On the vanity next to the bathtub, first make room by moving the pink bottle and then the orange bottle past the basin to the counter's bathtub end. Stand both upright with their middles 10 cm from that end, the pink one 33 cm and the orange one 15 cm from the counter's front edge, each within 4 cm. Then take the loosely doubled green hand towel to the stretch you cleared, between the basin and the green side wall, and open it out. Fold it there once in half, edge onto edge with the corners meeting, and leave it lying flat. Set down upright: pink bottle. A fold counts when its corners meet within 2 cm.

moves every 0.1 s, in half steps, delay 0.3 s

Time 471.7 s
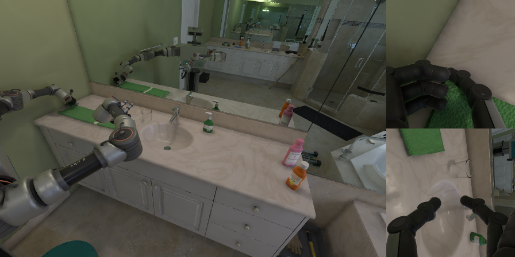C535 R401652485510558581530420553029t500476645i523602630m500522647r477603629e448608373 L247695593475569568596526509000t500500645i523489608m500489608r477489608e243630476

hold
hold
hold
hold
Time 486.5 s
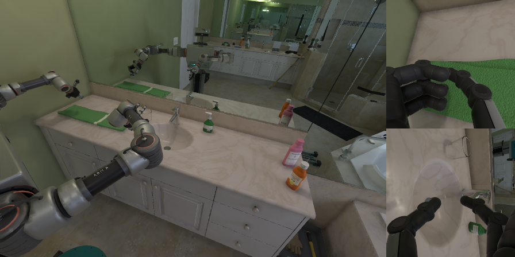C535 R422652478510558581530420553029t500476645i523602630m500522647r477603629e469608366 L287660563492569572591534477000t500500645i523489608m500489608r477489608e240618455

hold
hold
hold
hold
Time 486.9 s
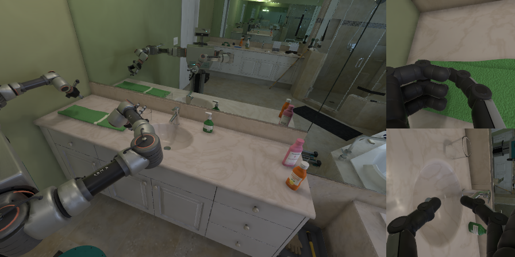C535 R422652478510558581530420553029t500476645i523602630m500522647r477603629e469608366 L287660563492569572591534477000t500500645i523489608m500489608r477489608e240618455

hold
hold
hold
Lt500510504i500496511m500497511r500497511
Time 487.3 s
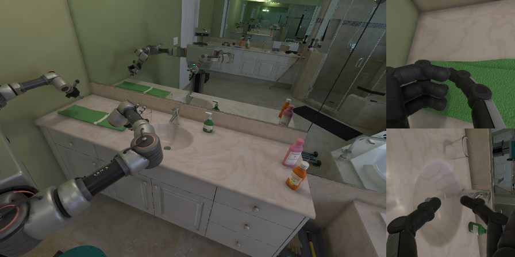C535 R422652478510558581530420553029t500476645i523602630m500522647r477603629e469608366 L287660563492569572591534477000t500500645i523489608m500489608r477489608e240618455

Lt500535509i500480531m500480531r500480531
Lt500556505i500453537m500454537r500454537
Lt500560498i500444525m500445525r500445525
Lt500543495i500460509m500460509r500461509
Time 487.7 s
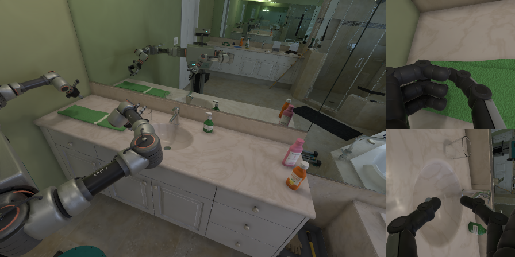C535 R422652478510558581530420553029t500476645i523602630m500522647r477603629e469608366 L287660563492569572591534477000t500505647i523487615m500487615r477487615e240618455

Lm500482500r500482500
Lt500516495i500492499m500492499r500492499
Lt500509496m500495499r500495499
Lt500506497i500497499
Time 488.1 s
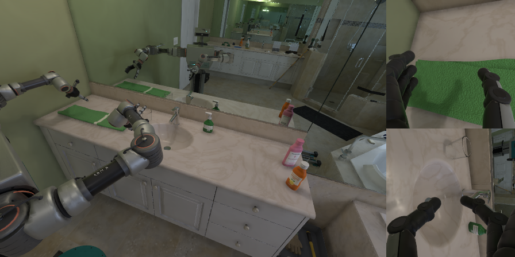C535 R422652478510558581530420553029t500476645i523602630m500522647r477603629e469608366 L287660563492569572591534477107t500559651i523434648m500435648r477435648e240618455

hold
hold
hold
hold
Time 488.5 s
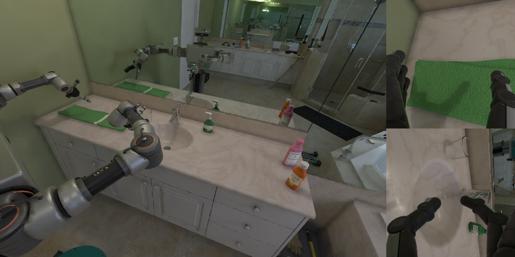C535 R422652478510558581530420553029t500476645i523602630m500522647r477603629e469608366 L287660563492569572591534477126t500574646i523426647m500426647r477427647e240618455

hold
hold
hold
hold
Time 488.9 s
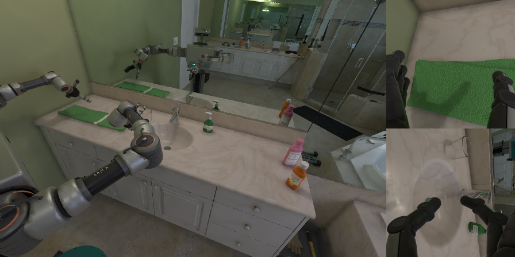C535 R422652478510558581530420553029t500476645i523602630m500522647r477603629e469608366 L287660563492569572591534477126t500575645i523426647m500426647r477427647e240618455

hold
hold
hold
hold
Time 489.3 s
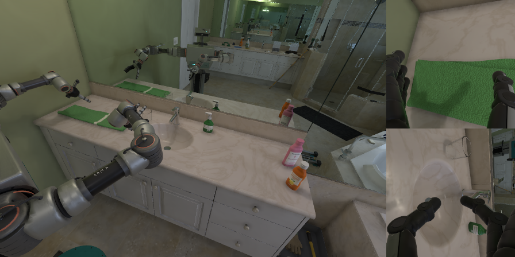C535 R422652478510558581530420553029t500476645i523602630m500522647r477603629e469608366 L287660563492569572591534477126t500575645i523426647m500426647r477427647e240618455

hold
hold
hold
hold
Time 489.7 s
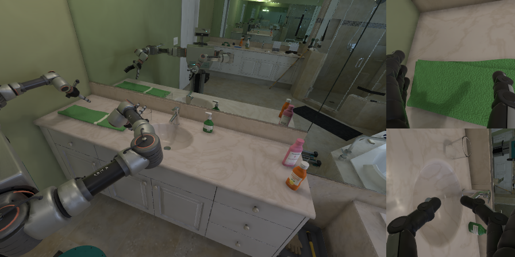C535 R422652478510558581530420553029t500476645i523602630m500522647r477603629e469608366 L287660563492569572591534477126t500575645i523426647m500426647r477427647e240618455

hold
hold
hold
hold
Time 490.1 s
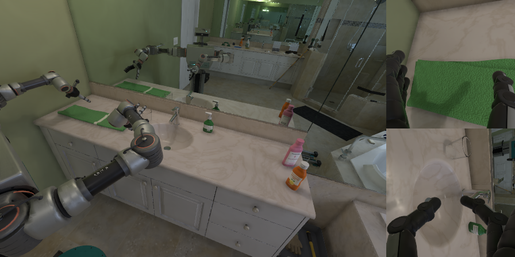C535 R422652478510558581530420553029t500476645i523602630m500522647r477603629e469608366 L287660563492569572591534477126t500575645i523426647m500426647r477427647e240618455

hold
hold
hold
hold
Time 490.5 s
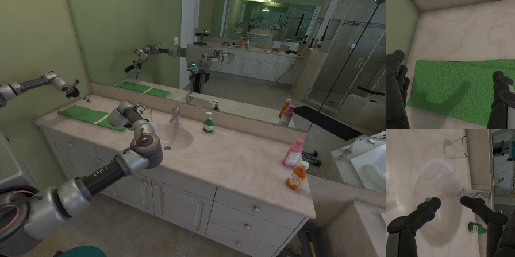C535 R422652478510558581530420553029t500476645i523602630m500522647r477603629e469608366 L287660563492569572591534477126t500575645i523426647m500426647r477427647e240618455

hold
hold
hold
hold
